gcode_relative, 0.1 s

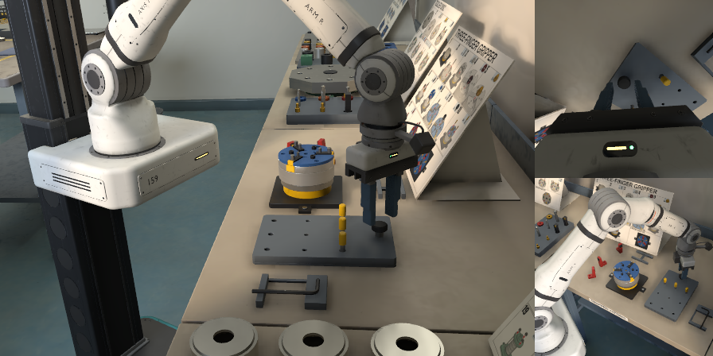R 664 -15 59, 0 0 -100, -39 -92 0, 38. Base. Camera 981 -771 468, -53 75 -39, 83 56 -5

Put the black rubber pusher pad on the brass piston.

G91 G1 X0.2 Y-0.1 Z-5.4
